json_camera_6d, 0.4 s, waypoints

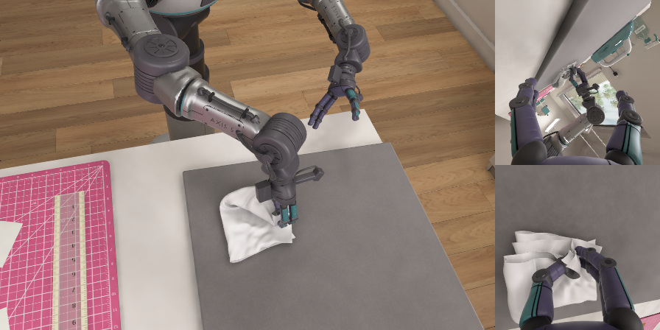R 61 90 705, 9 73 68, 39 61 -70, 0, tips 0 -7 96, 8 2 97, -8 3 97. L 163 -86 791, -29 91 -30, 64 -5 -77, 83, tips 0 50 95, 8 -49 96, -8 -49 96. Camera 1510, 3 -58 -82
{"right": {"position": [0.061, 0.090, 0.705], "rotation": [0.917, -0.327, 0.227, 0.388, 0.605, -0.695], "gripper": 0.000, "thumb": [0.000, -0.007, 0.096], "index": [0.008, 0.002, 0.097], "middle": [-0.008, 0.003, 0.097]}, "left": {"position": [0.163, -0.086, 0.791], "rotation": [0.712, 0.413, 0.567, 0.639, -0.047, -0.768], "gripper": 0.083, "thumb": [0.000, 0.050, 0.095], "index": [0.008, -0.049, 0.096], "middle": [-0.008, -0.049, 0.096]}}

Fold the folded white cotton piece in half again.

{"right": {"position": [0.062, 0.090, 0.702], "rotation": [0.917, -0.327, 0.227, 0.388, 0.605, -0.695], "gripper": 0.030, "thumb": [0.000, -0.020, 0.096], "index": [0.008, 0.019, 0.097], "middle": [-0.008, 0.020, 0.097]}, "left": {"position": [0.163, -0.086, 0.791], "rotation": [0.712, 0.413, 0.567, 0.639, -0.047, -0.768], "gripper": 0.083, "thumb": [0.000, 0.050, 0.095], "index": [0.008, -0.049, 0.097], "middle": [-0.008, -0.049, 0.097]}}
